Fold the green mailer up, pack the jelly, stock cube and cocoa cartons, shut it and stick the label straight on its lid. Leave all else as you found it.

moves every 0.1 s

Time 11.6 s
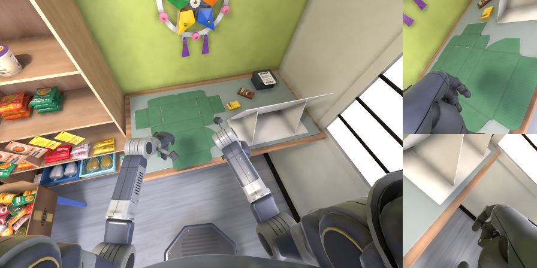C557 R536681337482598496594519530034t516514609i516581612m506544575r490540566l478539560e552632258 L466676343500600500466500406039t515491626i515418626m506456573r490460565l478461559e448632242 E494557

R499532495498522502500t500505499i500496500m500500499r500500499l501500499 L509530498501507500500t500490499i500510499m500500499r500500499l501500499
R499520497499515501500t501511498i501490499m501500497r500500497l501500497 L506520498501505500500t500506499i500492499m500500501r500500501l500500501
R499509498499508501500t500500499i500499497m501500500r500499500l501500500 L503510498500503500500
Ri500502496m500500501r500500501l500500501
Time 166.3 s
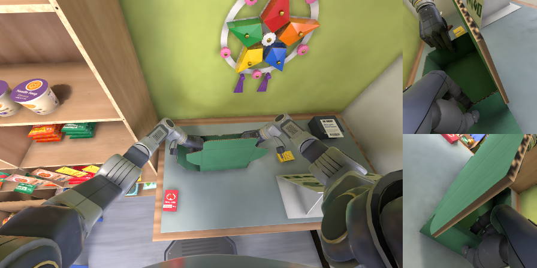C557 R557697356498600503400498496000t515542622i518560624m506545558r490543556l478542551e588608295 L498697347511598482401509485000t517458623i516447626m506455563r490457556l478458551e448613293 E494557

Rt502512495i500489496
Rt502510496i501491497
Rt502509497i501493498
R504520493t502508498i501494498
Rt502507498
Ri500495499
Rt501506498
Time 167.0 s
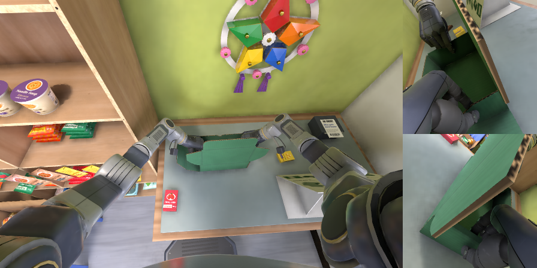C557 R557697356498600502400498496000t515541623i516561624m506545558r490543556l478542550e588608295 L498697347511598482401509485000t517458623i516447626m506455563r490457556l478458551e448613292 E494557

hold
Ri501495498
hold
Rt502509497i501493498m500500506r500500501l500500501
Rt503519492i503483494
Rt504527486i504475488
R504519494i504475488
Rt504528486i503474488r500501499
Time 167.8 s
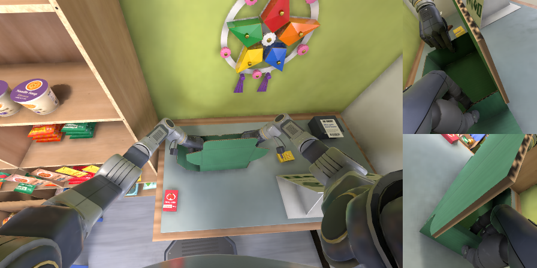C557 R557697356498600503400498496000t515542623i518560624m506545558r490543557l478542551e588608295 L498697347511598482401509485000t517458623i516447626m506455563r490457556l478458551e448613292 E494557

R504520493m500500505
hold
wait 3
Rt504523489i503479490
Rt503520492i502482493l500500499
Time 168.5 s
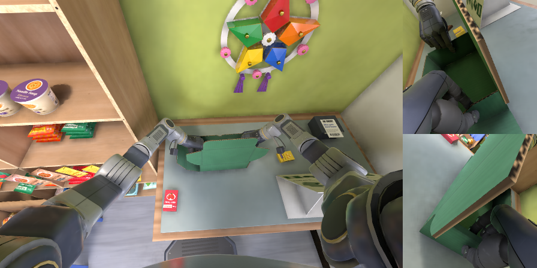C557 R557697356498600503400498496000t515542623i520560624m506545558r490543556l478542551e588608295 L498697347511598482401509485000t517458623i516447626m506455563r490457556l478458551e448613292 E494557

R504521493t503517493i500485494
R505522493t502515494i498487495
Rt502514494i500488495
R505523494t502513495i501489496
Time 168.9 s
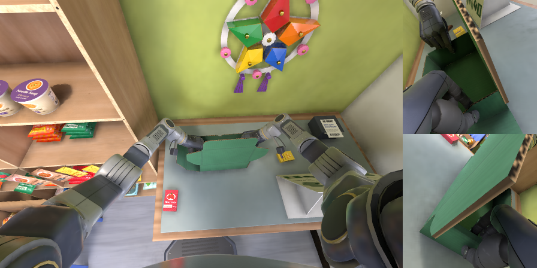C557 R557697356497600502400498496000t515541623i516560624m507545557r490543556l478542550e588608296 L498697347511598482402509485000t517458623i516447626m506455563r490457556l478458551e448613293 E494557

Ri501490496
R505524494t502512496i501491497
hold
hold
Rt502512496
Ri501492498m500501506
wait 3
Rt503520492i502484494r500499501l501500501
Rt504529486i504475488
Rt505529485
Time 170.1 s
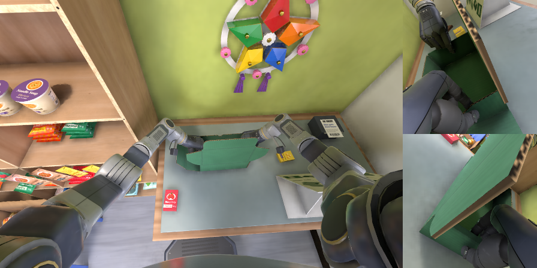C557 R557697356498600502400498496000t515541623i517559624m507544557r490543557l478542551e588608296 L498697347511598482402509485000t517458623i516447626m506455563r490457556l478458551e448613293 E494557

Rt505530485i505474487r500501499
hold
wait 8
L497512493
L498511492
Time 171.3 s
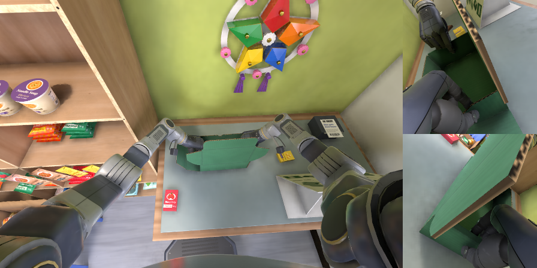C557 R557697356498600502400498496000t515541623i516559624m507544557r490543556l478542551e588608296 L498697347511598482402509485000t517458623i516447626m506455563r490457556l478458551e448613293 E494557

L498510492
L499509492
L499509493
L499509493
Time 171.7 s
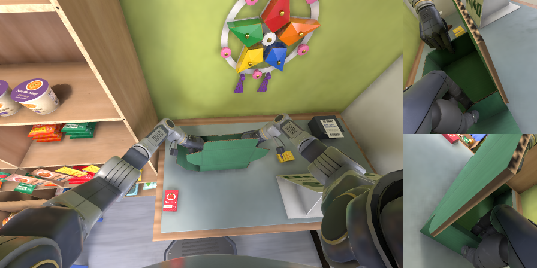C557 R557698356498600502400498496000t514541623i516559624m507545558r490543556l478542551e588608296 L498696346511598482401508485000t516458623i516447626m506455563r490457556l478458551e447614292 E494557

hold
hold
hold
hold
hold
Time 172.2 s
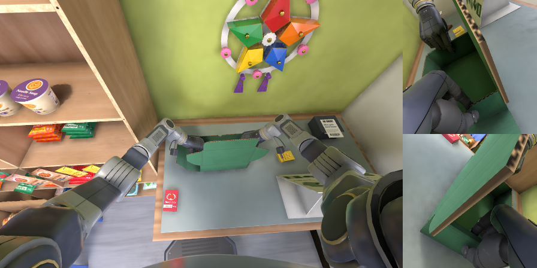C557 R557698356498600502400498496000t514542623i516559624m507545558r490543556l478542551e588608296 L498696346511598482401508485000t516458623i516447626m506455563r490457556l478458551e447614291 E494557

R505517494 Lt501485494i503518493
R504512493 L499508493t500499500i500501500
R504507493497500497500 L499506493t500502500i499499500
R503503493498500497500 L500504494t500501500i497502499
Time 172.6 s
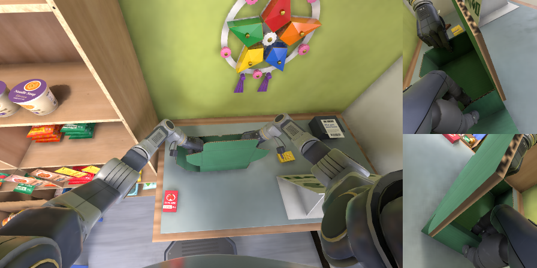C557 R557697353500600501400500496000t514543623i515561625m507546560r490543556l478542551e589608292 L498697343510597480401507485000t516459623i517444627m506455563r490457556l478458551e446615289 E494557

R503502494 L500500496t500502500i499501499
L499495496t500500499i499502499
L499481497t500510500i498491498m500500502r500501502l500501501
L499468498t500508501i499493499
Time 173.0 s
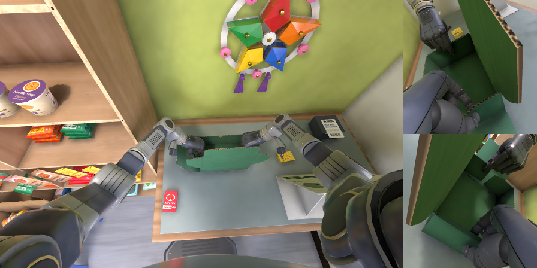C557 R558697353500600500400500496000t514543623i516561625m507545561r490543556l478542551e590609291 L497692343510598480401507486002t516465623i516441625m506455564r490458557l478459552e443617286 E494557

L499467497501499501500t499515501i499487499m500501507r500502505l501502505
L499471495501497502500t499508501i499495500m500501504r500501504l500501504
L497471493503492506500t500513500i500490500m500502505l500501503
L494468491506486509500t500506501m500501504r500502503l500500502
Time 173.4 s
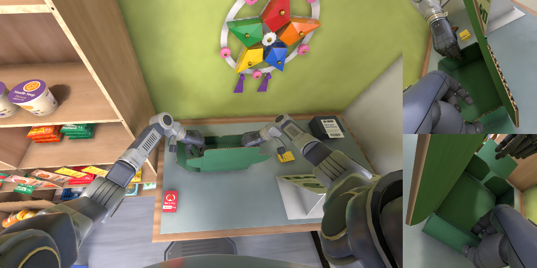C557 R558697353500600500400500496000t514543623i516561625m507545561r490543556l478542551e590608291 L496678341504599485403501477020t515478624i515429625m506457570r490459561l478461556e437621278 E494557

R500499496500501499500 L486465493508483511500t500507500i500492500r500502503
R499494495499502500500 L475461500510480513500t500501500i500497500m500499503r500501503l501500502
R498492494499505500500 L467463507510480514500t500506500i500495500
R497495492500508500500 L461468513508481513500t500501500i500499500l500500502
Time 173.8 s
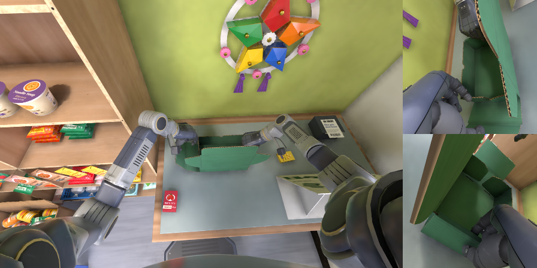C557 R557695351501600500400501502000t514543623i516561625m507546562r490543556l478542551e592609288 L484662343488599498415489448029t515484624i515423625m506457574r490461565l479461558e433626266 E494557

R495499488500511499500 L459475518507483511500t500505500i500496500m500500501r500499501e491497503
R493500485500515499500e510508472 L459480520507486510500t500503500r500499501l500500501e490495506
R491500483500517499500e509509469 L465486517506489509500r500499501
R490499483500517499500e505509468 L474491513504492506500
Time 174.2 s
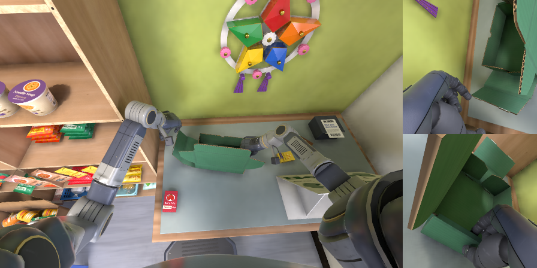C557 R554695344502600499403502524000t514543623i516561625m507546562r490543556l478542551e597613275 L467654351474597504429484431033t515487624i515420625m506457574r490460566l478461559e430625267 E494557

R489499484501517498500e503508470 L485496507502496503500
R488500485501517497500 L494499502501498502500
R486500485500517496500 L499500500
R485499485500517496500 L500500499
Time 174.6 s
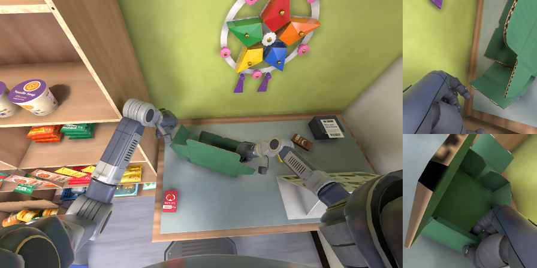C557 R549695338507600499413506548000t513543623i516561625m507545562r490543556l478542551e597616263 L465653353472596504432483429034t515487624i515420625m506457574r490460566l478461559e429624268 E494557

R484500486501517498500
R484500486501517500500
R483500486501517502500
R483500488502517503500e485509476
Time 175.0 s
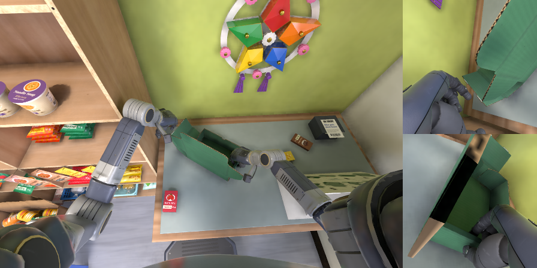C557 R542695333506600500428504569000t513543623i516561624m507546563r490543556l478542551e592621251 L465653353472596504432483429034t515487624i515420625m506457574r490460566l478461559e429624268 E494557

R482500489502517503500e486507480
R480500489501518502500e483508482
R479500490500518501500e481508485
R479499491500517500500e485506492
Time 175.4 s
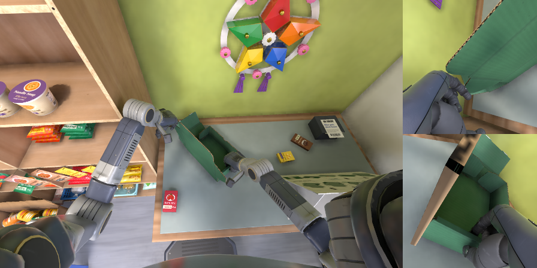C557 R533696329503600500449502586000t513543623i516561625m507546563r490543556l478542551e585624243 L465653353472596504432483429034t515487624i515420625m506457574r490460566l478461559e429624268 E494557

R478500492501517499500e490505499
R477500493501518499500e490505503
R477500495500518500500e486507505
R477500497501518500500e481508506
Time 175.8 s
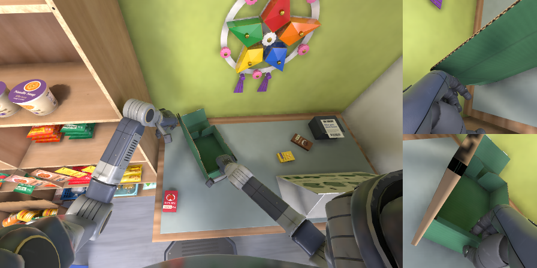C557 R523696326504600499473502596000t513543623i516561624m507546563r490543556l478542551e580626243 L465653353472596504432483429034t515487624i515420625m506457574r490460566l478461559e430624268 E494557

R478500497501517499500e479508507
R478500498501516500500e478508508
R481500498500514500500e479507508
R485500498500511500500e483505506
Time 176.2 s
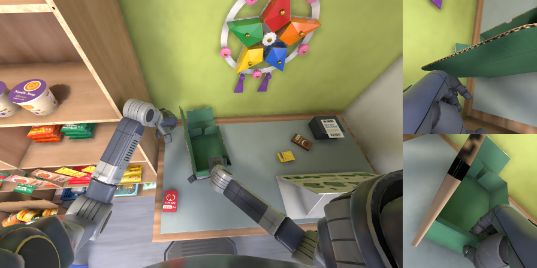C557 R514696326504600499496501600000t513543623i516561624m507546563r490543556l478542551e572629246 L465653353472596504432483429034t515487624i515420625m506457574r490460566l478461559e430624268 E494557

R492503499500507500500e488503504
R498508499e493502503
R500508499e497501502
R501505499
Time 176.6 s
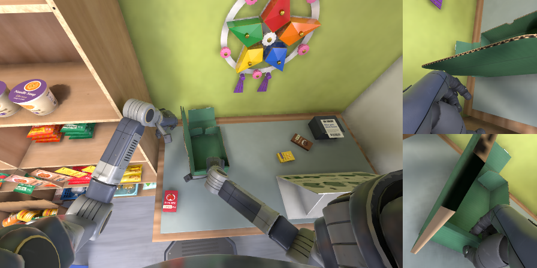C557 R513697326504600499500501600000t513543623i516560624m507546562r490543556l478542551e569630248 L465653353472596504432483429034t515487624i515420625m506457574r490460566l478461559e430624269 E494557

hold
hold
hold
hold
hold
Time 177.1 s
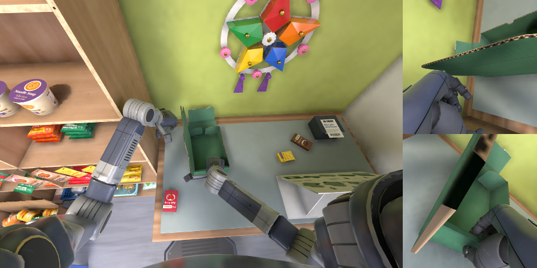C557 R513697326504600499500501600000t513543623i516560624m507546562r490543556l478542551e569630248 L465653353472596504432483429034t515487624i515420625m506457574r490460566l478461559e430624269 E494557

L502500501
Rt508529485i505473487
hold
hold
R500500500500500500500
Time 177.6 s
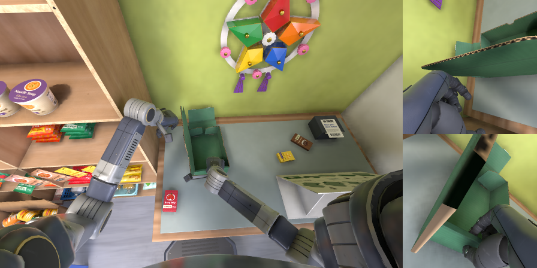C557 R513697326504600499500501600000t513543623i517560624m507546562r490543556l478542551e568630248 L465653354472596504432483429034t515487624i515420625m506457574r490460566l478461559e430624269 E494557

hold
L500499499
hold
hold
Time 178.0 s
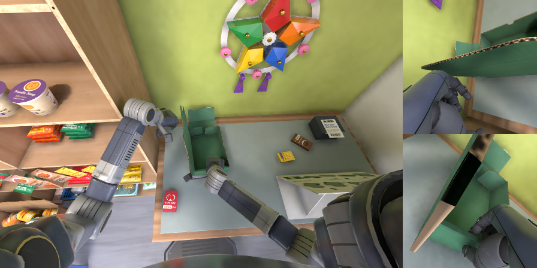C557 R513697326504600499500501600000t514543623i517561625m507545563r490543556l478542551e569630248 L465653353472596504432483429034t515487624i515420625m506457574r490460566l478461559e430624269 E494557

R500499499
hold
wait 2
Rt506524488i503478490
Rt502509496i500491497
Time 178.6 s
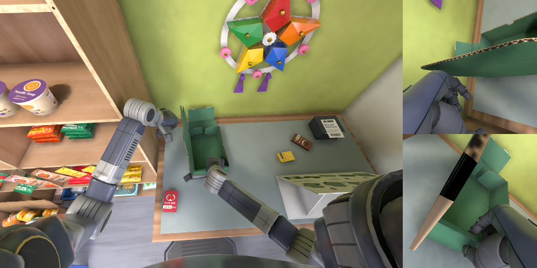C557 R513697326504600499500501600000t515543623i519561625m507545563r490543556l478542551e569630248 L465653353472596504432483429034t515487624i515420625m506457574r490460566l478461559e430624269 E494557

Rt499499500i499501500
Rt498498500i498502500
Rt500497500i500503500
Rt500497500i499503500
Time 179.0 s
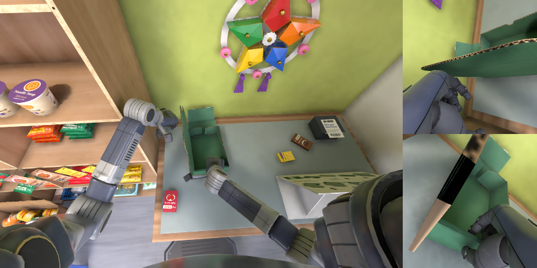C557 R513697326504600499500501600000t514540623i518564625m507545563r490543556l478542551e569630248 L465653353472596504432483429034t515487624i515420625m506457574r490460566l478461559e430624269 E494557

hold
Rt500493501i499501500m500499504r500499502l500499502
Rt501490501i499502500m500499506r500498506l500499503 L500499499
Rt501486501i499506500m500499504r500499504l501497504 L502492498500499499500
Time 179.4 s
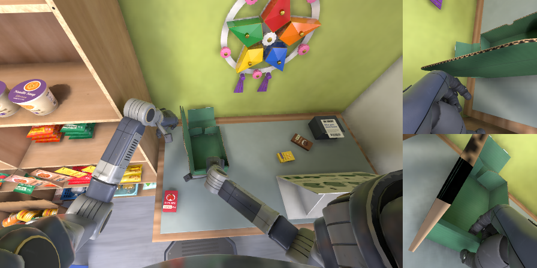C557 R513697326504600499500501600007t514533624i516566625m507544566r490542559l478541553e569630248 L465653353472596504432483429034t515487624i515420625m506457574r490460566l478461559e430624269 E494557

R501499499t501493500i499502500m500498506r500497504l501499505 L505482497500496499500
R501489498499500500500t500491500i499506500m500499507r500498504 L509470495500493498500
R502477498t500496500i499502500m499499507r500499504l500500503e509498506 L513460493501489497500t500499500i500501500
R502474499t500493500i499506500m500501503r500500502e512498509 L520456489501486497500
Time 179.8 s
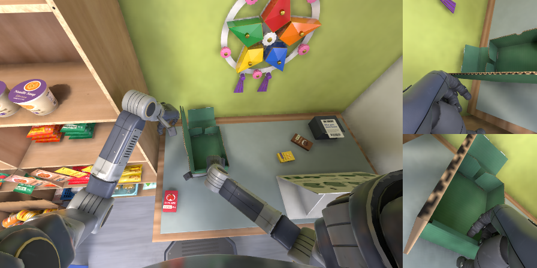C557 R513692326504600499500501600021t515522624i515572625m506543574r490540564l479539558e571630249 L469641351475597502439486422033t515487624i515420625m506457574r490460566l478461559e430623272 E494557

R504478500500499500500t500497500i500503500m500501501r500500502l500500501e511498508 L527458485500485496500
R515482504500498500500t500496500i500503500e519494510 L534467481500483495500i500501500
R526484508500496500500t500497500i500503500e529489510 L539479478500481495500
R537484512500494500500t500496500i500504500 L542496477500480495500t500495500i500505500m500500499
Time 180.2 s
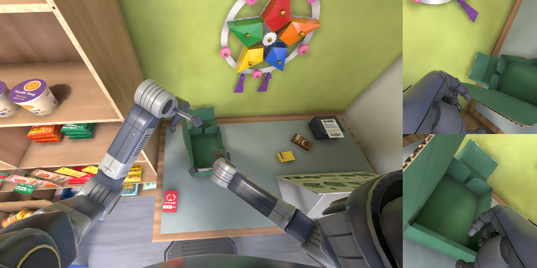C557 R519683328504600499497501600028t515517624i515576625m506543575r490540566l479539559e580627253 L483627344482598497461490409032t515486624i515421625m506457574r490460566l478461559e436620280 E494557

R545482514500494501500 L542511477500481495500t500498500i500501500m500499500
R549481515499494501500t500495500i500505500 L538525478500483495500t500494500i500505500m500500499
R549482515499493501500t500497500i500503500 L532535480500485496500t500501500i500499500m500500501
R548484515500493501500t501494500i500506500 L525542484500487496500
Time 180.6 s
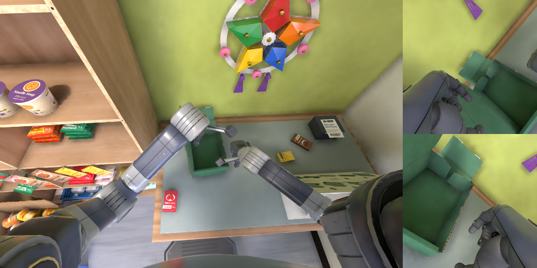C557 R540676335503600498486503599035t514513624i515582625m506543575r490540566l479539559e597617254 L500637335490599493485492401026t515481624i515425625m506456574r490460566l478461559e444623275 E494557

R549485515500493500500t501497500i500502500 L520545487501488496500
R549487515500493500500t500493500i500506500 L517548488501489497500
R549488516499494501500t500497500i500502500 L514549490500491497500
R548489515499494501500t500494500i500505500 L512549491500492497500
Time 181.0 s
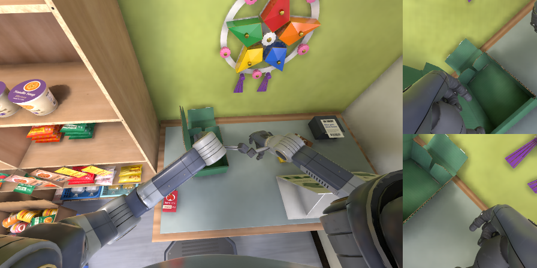C557 R562670342503600498476503597044t515506624i515587625m506543575r490540566l479539559e613600257 L509658330496600492502492400029t515484624i515423625m506456575r490460566l478461559e447627267 E494557

R545490514500493501500 L510550492501492497500e501503491
R536493511500495501500i500503500 L507548494501492498500
R525496507500497500500t500499500 L504544496501493498500
R512498503 L502539496t500495500i500505500m500500499
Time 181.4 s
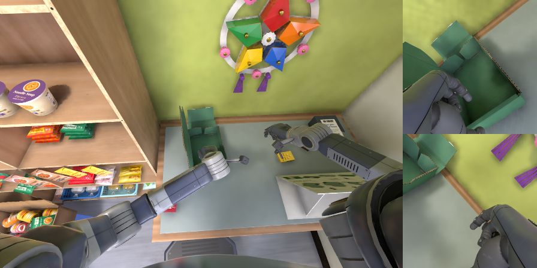C557 R578667348503600498468503595049t515503624i515590625m506543575r490540566l479539559e621584262 L512679328500600493513493401029t515484624i515423625m506456575r490460566l478461559e447628264 E494557

R503498500 L500533497500499499500t500497500i500502500
L499525498t500495500i500505500
L499517499t501485497i502514497m500500497r500500498l501500498
L499511498t500496500i500504500m500500501r499500500l501500500
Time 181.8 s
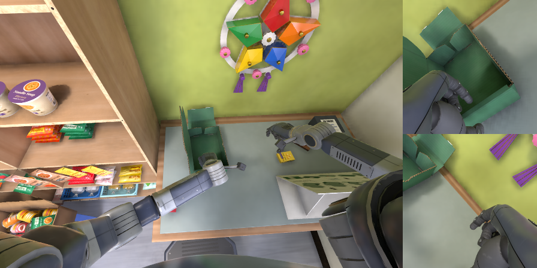C557 R579667348503600498468503595049t515503624i515590625m506543575r490540566l479539559e622583263 L513691327501600492514492401018t515476624i516431625m506456573r490460565l479461559e449629263 E494557

L499507499500500500500t499496501i499504501r500500501l500500501
L499504499498500500500t499494501i499506501m500500502
L499501499498500499500t500497500i500504500
L499500499498500499500t500495500i500505500
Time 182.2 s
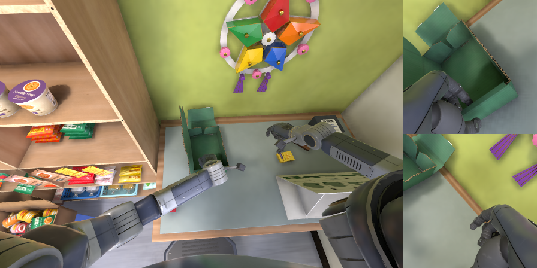C557 R579667348503600498468503595049t515503624i515590625m506543575r490540566l479539559e622583262 L513694327501600490514490401007t515469624i515438625m507457574r490460566l478461560e449628264 E494557

L499500499498500499500t500496500i500504500
hold
Lt500496500i500500499
Lt500496500i500498500
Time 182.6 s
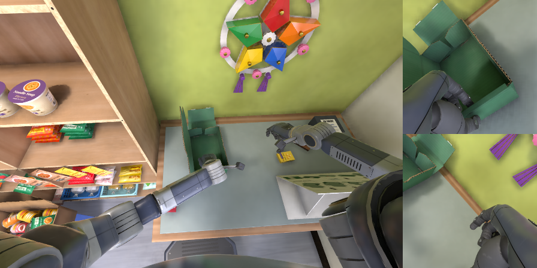C557 R579667348503600498468503595049t515503624i515590625m506543575r490540566l479539559e622583262 L513694327502599489514488402002t515465624i516440625m507457574r490460566l478461560e449628264 E494557

Lt500496500i500498500
L497499499500503500500t500496499i500502500
L493499500500506500500t502485494i503515495m500500497r500500498l501500498
L489500500500511500500t503474487i505526488r500500497
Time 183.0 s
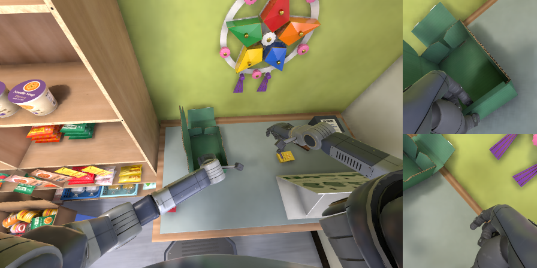C557 R579667348503600498468503595049t515503624i515590625m506543575r490540566l479539559e622583262 L512694327501599488509488401000t515461624i516440625m507457574r490460566l479461559e447629263 E494557

L486500501501515500500t504470485i506529485m500500497l501500497
L484499501501517500500i505529485m500500497r500500497
L484499501501518500500t503471485m500500497r500500497l500500498
L484499503500519500500m500500497r500500497l500500498
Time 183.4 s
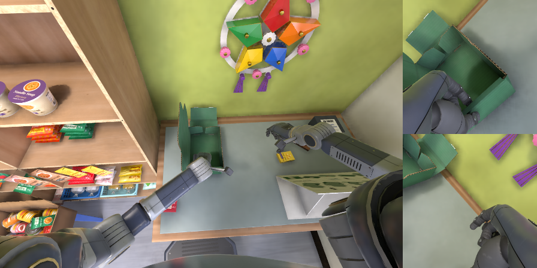C557 R579667348503600498468503595049t515503624i515590625m506543575r490540566l479539559e622583263 L505694328498599489485489402000t517460623i516442624m507456570r490460562l479461556e443631255 E494557

L484499505500519500500m500500497r500500497l500500498
L485500507500519500500
L485500508500519500500m500500497r500499497l500499498
L485499509500519500500
